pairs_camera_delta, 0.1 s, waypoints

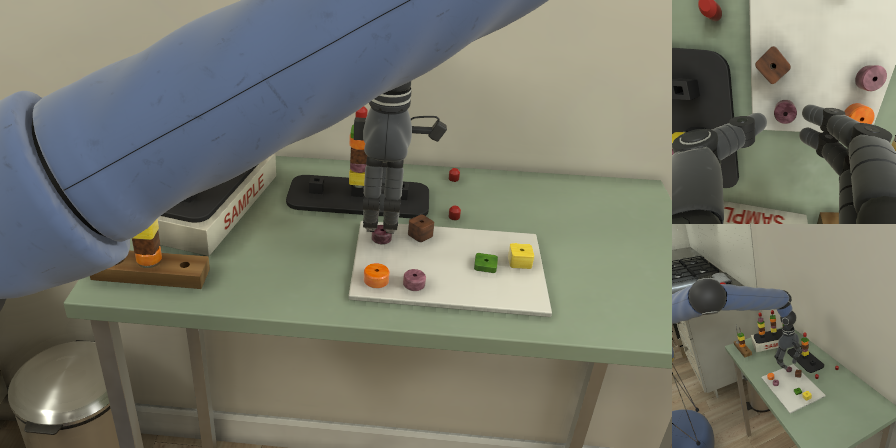R 73 -22 1133, -2 84 54, -11 53 -84, 41, tips 0 -32 176, 15 31 178, -15 31 178. Base. Camera 674, 1 -83 -56

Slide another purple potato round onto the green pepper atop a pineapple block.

position x=+2 y=+25 z=+16 rotation rx=-0.3 ry=-0.2 rz=-0.6 grip=-6 thumb thumb_x=+0 thumb_y=+3 thumb_z=-1 index index_x=+0 index_y=-3 index_z=-1 middle middle_x=+0 middle_y=-2 middle_z=+0 | base forward=+0 left=+0 turn_left=+0.0
